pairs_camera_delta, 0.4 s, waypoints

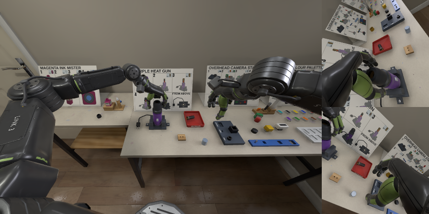R 222 14 440, 0 76 65, 2 -65 76, 56, tips 15 11 124, 24 82 125, 7 82 125, -10 41 66, -21 39 59. L -21 -9 589, -1 76 66, -95 19 -23, 63, tips 15 -7 124, 23 -85 125, 6 -85 126, -10 -40 61, -22 -40 55. Base. Camera 547, 0 -76 -66

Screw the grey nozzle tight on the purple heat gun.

R: position x=+0 y=+1 z=+1 grip=-1 thumb thumb_x=+0 thumb_y=+0 thumb_z=+0 index index_x=+0 index_y=-1 index_z=+0 ring ring_x=+0 ring_y=+0 ring_z=-1 little little_x=-1 little_y=+0 little_z=+0 | L: position x=+1 y=+0 z=+0 rotation rx=+0.0 ry=-27.5 rz=-24.2 grip=-2 thumb thumb_x=+0 thumb_y=-1 thumb_z=+0 index index_x=+0 index_y=-1 index_z=+0 middle middle_x=+0 middle_y=+0 middle_z=+0 ring ring_x=+0 ring_y=+0 ring_z=+2 little little_x=+0 little_y=+1 little_z=+4 | base forward=+0 left=+0 turn_left=+0.0
